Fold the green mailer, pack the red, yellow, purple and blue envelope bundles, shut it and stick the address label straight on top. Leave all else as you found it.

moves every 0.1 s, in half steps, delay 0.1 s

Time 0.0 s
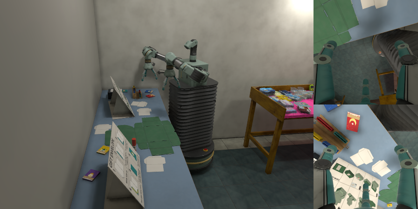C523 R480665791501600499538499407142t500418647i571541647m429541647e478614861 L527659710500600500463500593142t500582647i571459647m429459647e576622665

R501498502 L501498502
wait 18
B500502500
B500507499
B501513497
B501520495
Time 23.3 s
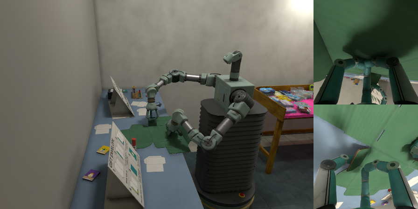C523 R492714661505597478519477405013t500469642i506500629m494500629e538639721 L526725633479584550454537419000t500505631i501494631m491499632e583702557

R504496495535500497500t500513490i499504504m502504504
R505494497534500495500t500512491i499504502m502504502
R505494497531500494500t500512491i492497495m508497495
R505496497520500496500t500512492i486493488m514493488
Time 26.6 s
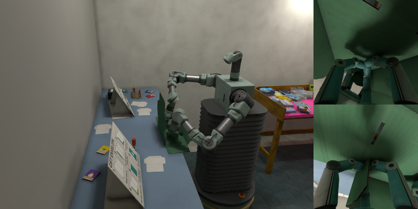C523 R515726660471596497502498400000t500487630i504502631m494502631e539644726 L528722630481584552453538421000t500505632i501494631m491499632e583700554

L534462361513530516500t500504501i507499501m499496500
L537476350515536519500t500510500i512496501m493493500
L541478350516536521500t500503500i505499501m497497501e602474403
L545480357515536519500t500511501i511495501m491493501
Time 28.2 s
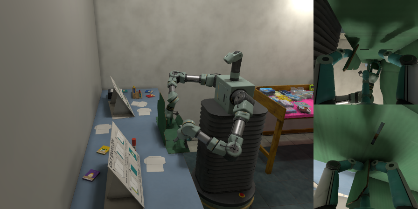C523 R515726660471596497502498400000t500487630i504502631m494502631e539644726 L541714598489571570420536451069t500542644i538478644m464479644e607694529

L451498586i498502500
L469496601501500502500
L480496593i497502500
L496496523
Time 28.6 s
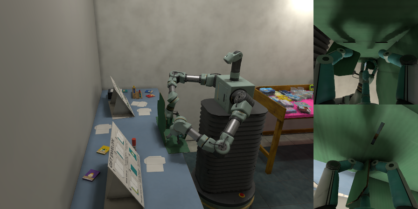C523 R515726660471596497502498400000t500487630i504502631m494502631e539644726 L531714611489571570420536452069t500542644i538479644m464479644e595697539

L510494442i498500500
L516478391
L516456391
L507418425i501499500
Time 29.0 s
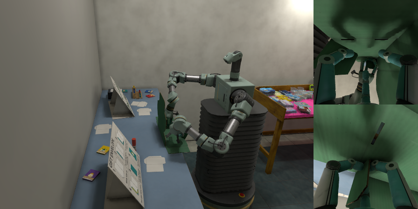C523 R515726660471596497502498400000t500487630i504502631m494502631e539644726 L531712608489570570420535452067t500542644i535480644m464479644e596695536

L498390458
L473382483e452438496
L448398492
L416424491
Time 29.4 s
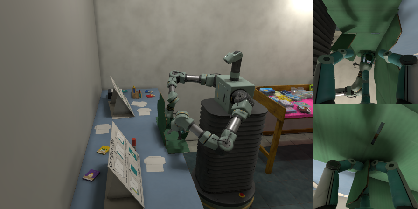C523 R515726660471596497502498400000t500487630i504502631m494502631e539644726 L532697598488570570420535452068t500542644i536480644m464479644e595685530

L403452485
L429502457
L471552429
L504594416
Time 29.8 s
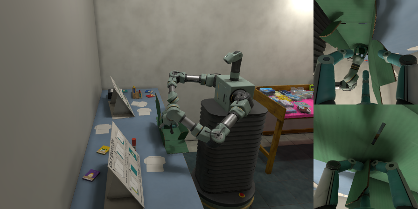C523 R515726660471596497502498400000t500487630i504502631m493502631e539644726 L518687595489570571420536452066t500540644i536479644m464479644e584676534

L515614431
L509616470
L502606508
L501572547e502552529
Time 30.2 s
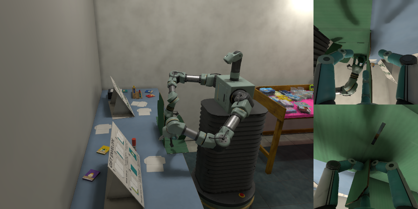C523 R515726660471596497502498400000t500487630i504502631m494502631e539644726 L519705582489570571420536452068t500542644i536479644m464479644e592682530

L509538566
L532512567
L558500560
L568498558
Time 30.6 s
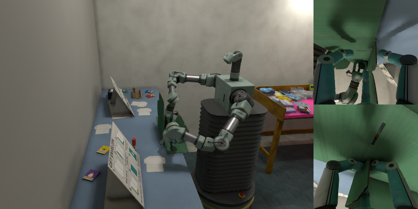C523 R515726660471596497502498400000t500487630i504502631m494502631e539644726 L520714591489570570420535452068t500542644i536479644m464479644e593689534

L561496567t500503502i503498502m497498502
L538496582504500500500t500502503
L517492593509502500500t500503503i504498502m497498502
L500492596519502501500t500510502i509494501m491495501
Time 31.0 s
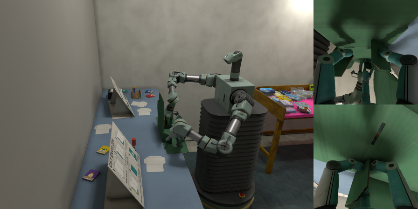C523 R515726660471596497502498400000t500487630i504502631m494502631e539644726 L530714602488570570420535451074t500546646i538478646m461477646e598694534

L491488592524502503500t500505501i505497501m497498501
L490484574525502504500t500511500i511492500m492495500
L492480548520500503500t500518499i517488499m487493500
L495484521t500529496i526483496m480489499
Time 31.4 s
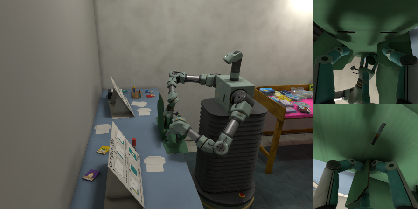C523 R515726660471596497502498400000t500487630i504502631m493502631e539644726 L530712617488561578419540456090t500555648i546474647m455474647e595701542

L497490504t500525495i524485495
L503498469500500500500t500518495i518489495m491495499
L506502431496500500500t500511496e526486463
L511502403491498500500i504497499e536476449
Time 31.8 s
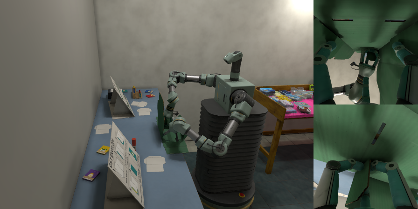C523 R515726660471596497502498400000t500487630i504502631m493502631e539644726 L530710619488557581419542459141t500578646i573458644m436463646e595702543

L512500400491500500500t500506497i500500501
L511498428t500503499i494504503
L505498463t500493503i490507504
Lt500490504i490506503
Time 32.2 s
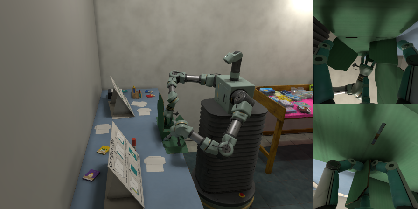C523 R515726660471596497502498400000t500487630i504502631m493502631e539644726 L532710604487561579419540457142t500586643i575456644m435463646e601698535

L499500498t500491503
hold
Li499501500
hold
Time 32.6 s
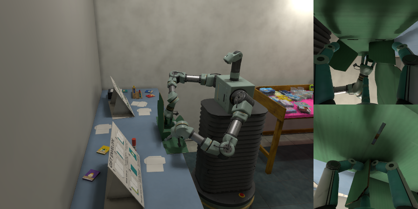C523 R515726660471596497502498400000t500487630i504502631m493502631e539644726 L532710602488561578419539457135t500576647i565462647m435463646e601697534

Li499501500m502501500
L499494498497500499500t500496500i496503500m504502500
L500488491495500498500t500494500i494503500m505503500
L500484487t500490500i496502500m505503500
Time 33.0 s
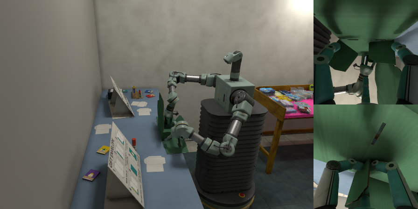C523 R515726660471596497502498400000t500487630i504502631m493502631e539644726 L532710602488561578419539457130t500574647i563463647m437464646e601697534

L499482485495500498500t500496500i495503500m506503500
L499482485493502499500t500493500i491505500m505503500
L496480484493502499500t500493500i495503500m506503500
L499480485493502499500t500493500i491506500m510506500
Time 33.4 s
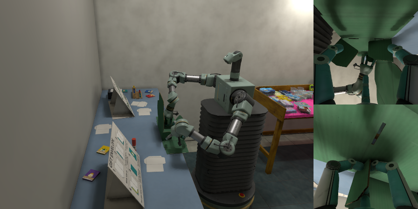C523 R515726660471596497502498400000t500487630i504502631m493502631e539644726 L532707600488564576419538455114t500565647i556468647m444468646e600694532

L500480487493502499500t500494500i495503500m506504500
L500480488493502499500t500494500i490506500m510506500
L500480487492502498500t500494500i495503500m506503500
L500478487t500493500i490506499m510505499
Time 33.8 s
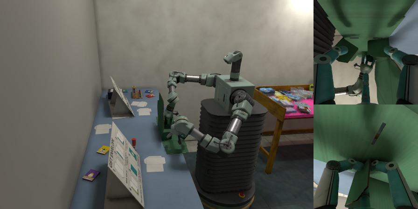C523 R515726660471596497502498400000t500487630i504502631m493502631e539644726 L532704597489567573419537455094t500556647i547473647m453473646e599690530

L498476488495500498500t500493500i496502500m505503500
L491456500495500498500t500493500i496502500m504503500
L480432513t500496500i496502498m503502498
L454420520t500495498
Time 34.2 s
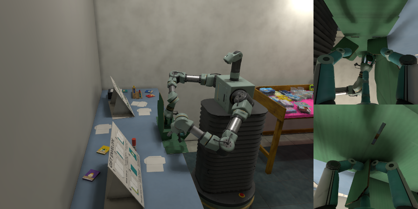C523 R515726660471596497502498400000t500487630i504502631m493502631e539644726 L532700595490570571419536454077t500548647i540477646m461477646e597686529

L430430518t500497499i496502500m505503498
L405448509t500499500i500500501m501500500
L392466502t500499498i500500499
L437492477t500499498
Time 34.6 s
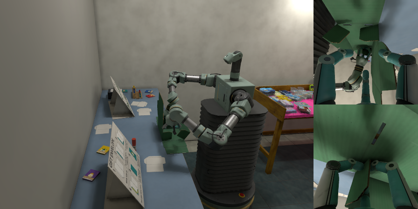C523 R515726660471596497502498400000t500487630i504502631m493502631e539644726 L522688597491570570419536454068t500543646i536479646m465480644e586677533

L513524449499498498500t500500498i499500498m500500498
L575548429496484489500t500499500i497502500m503502499e585542442
L600558429493466474500t500496499i493504498m508505497e604548436
L600560441490448460500t500491498i489507497m511507497
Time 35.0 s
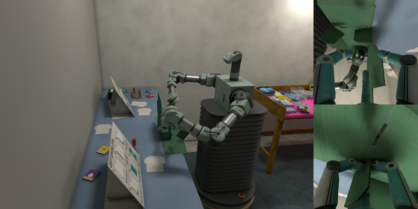C523 R515726659471596497502498400000t500487630i503502631m493502631e539644726 L519690590491571570421537452065t500540644i535479644m465480643e587676532

L592560452487436448500t500502499i502499499m498499499
L589562458486428441500t500502497i504497500m495497500
L585564460487426439500t500499498i499500498m501500498
L581566460486428441500t500500498i500500495m500500496
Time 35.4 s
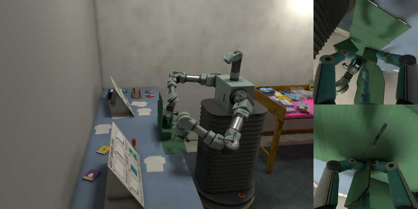C523 R515726659471596497502498400000t500487630i503502631m493502631e539644726 L536701580488578561454551427058t500538642i532482642m469482642e603682523

L574570464486434446500t500498499i500501500m501500500
L557578471490450460500t500495498i495503499m505503499
L535590481495470473500t500500498i501500498m499499498
L514582501498486488500t500500501i498501498m501501498
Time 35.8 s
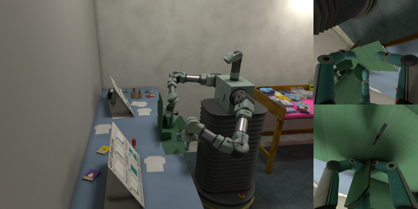C523 R515726659471596497502498400000t500487630i503502631m493502631e539644726 L549713574491586551503552414053t500534639i530483640m471483640e615684519

L502562524t500505501i504497499m496498499
L498534533t500502500i502498500
Lt500501498i502499499
L499504510t500499498
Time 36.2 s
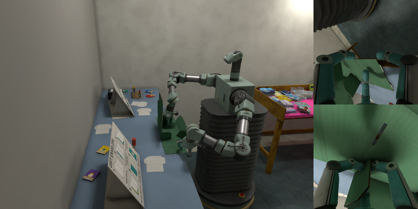C523 R515726659471596497502498400000t500487630i503502631m493502631e539644726 L551725576493586550511551415056t500537639i531482638m470482638e618690521

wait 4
L499498503
hold
L499496503
hold
L499498503
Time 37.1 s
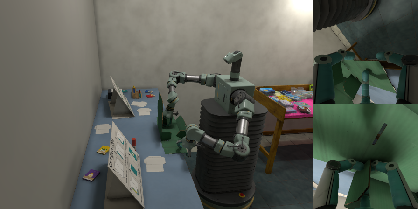C523 R515726659471596497502498400000t500487630i503502631m493502631e539644726 L551726577493586550511550414056t500536637i531482637m469482638e617690522

hold
hold
L501482518500508504500
L501462531501518511500t500501501i501499501m499500500
L503436535503530519500
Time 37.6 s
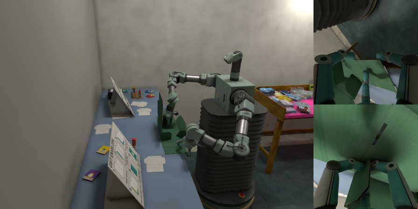C523 R515726659471596497502498400000t500487630i503502631m493502631e539644726 L551724578493586550509551414056t500536637i531482637m469482638e617690522

L507420526503540526500t500501502i502499502m499499502e483476493
L511418517505550534500m499499502
L515426515507556542500t500502503i502499503m498499503
L518438515510562547500t500501502
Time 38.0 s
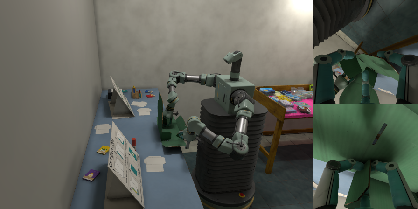C523 R515726659471596497502498400000t500487630i503502631m493502631e539644726 L552712582492584554480551417061t500538640i533481639m467481640e614687521

L518446515512566551500t500502502i502499503m498499503
L519452517510568552500t500500501
L516454516511568553500t500500502i502499504m498498504
L515466519509564559500t500500502i502499503m498499503
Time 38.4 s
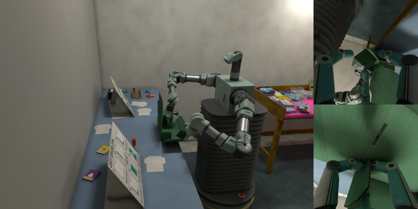C523 R515726659471596497502498400000t500487630i503502631m493502631e539644726 L555702585490578562436543436067t500542643i536479643m464480643e617683518

L512478518508558564500t500500503i502499503m498499503
L511492519506552570500t500502503i503498502m497498502
L510500522507548571500t500503502m497498501e547526499
L508506523508546573500t500506501i504498500m496498500
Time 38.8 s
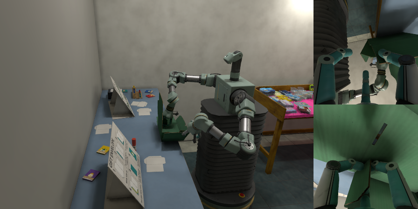C523 R515726659471596497502498400000t500487630i503502631m493502631e539644726 L557699588484570569407514465073t500543646i539477646m461477646e622683516

L507508521506546574500t500506500
L503510521504544575500t500508500i504498500m496498500
L501510522503542576500i503498500
L493516524498538576500t500507500i504498500m496498500
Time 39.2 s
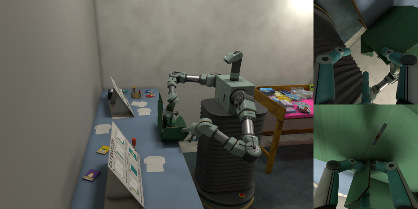C523 R515726659471596497502498400000t500487630i503502631m493502631e539644726 L558700592475559577404472491084t500551647i543475646m457475646e630688517

L486520524493534579500t500507500i504498500m496498500
L479524525489532581500t500506500i504498500m496498500
L478526523490530583500t500506500i504497500m496497500e522552531
L476528522490528583500i503498500
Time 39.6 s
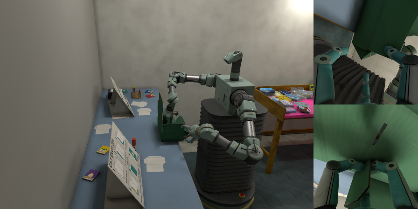C523 R515726659471596497502498400000t500487630i503502631m493502631e539644726 L555703596467548581427432511096t500559647i547473646m453473646e636694520

L474530523490526583500t500505499i504498500m496497500
L472532536496516580500i503498500m496498500
L472530549502508574500t500499500i499500500m500501500
L468518554501498552500t500496500i499500500m501501500
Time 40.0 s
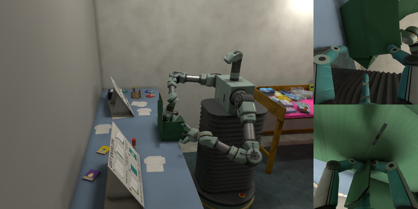C523 R515726659471596497502498400000t500487630i503502631m493502631e539644726 L551708601458533585469407521106t500564646i551471647m449470647e639704526

L462504552493490529500t500491501i496502500m504502500
L458488548475488500500i496503500m505502500e432502510
L455480543461486483500m501500500
L465480528463488479500
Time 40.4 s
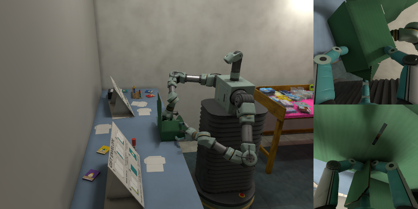C523 R515726659470596497502498400000t500487630i503502631m493502631e539644726 L545708609450531581483405526096t500557647i547473646m451471646e637712534

Lt500498500m499500500
Lt500498500
Li494504500m506505500
Lt500496500i492505500m509506500
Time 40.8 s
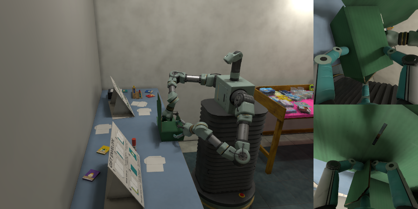C523 R515726659470596497502498400000t500487630i503502631m493502631e539644726 L541707611449544574476410537096t500555647i546473646m449470646e625708532

L496500500t500495500i491505499m510506500
R506536506 L489500497499502498500m508505500
R504538507 L483500493499504498500
Li493505500
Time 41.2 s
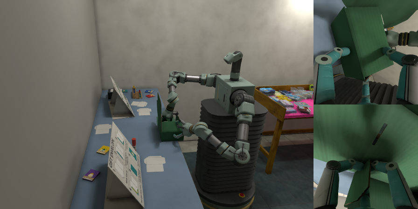C523 R515726659470595497502498400000t500487630i503502631m493502631e539644726 L541707611450544574475410537089t500554646i543474646m453474646e625708532

hold
hold
L494498501
Lt500499500i498503500m505501500
L495498503496500497500m506501500
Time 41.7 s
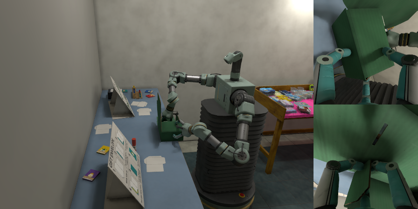C523 R515726659470595497502497400000t500487630i503502631m493502631e539644726 L540707610451545575475410537087t500553646i540475646m452474646e624707532

L495498507482498487500t500498500i497504500m507502500
L495498512463496474500
L494500515449492464500t500498500
L496504514444490460500
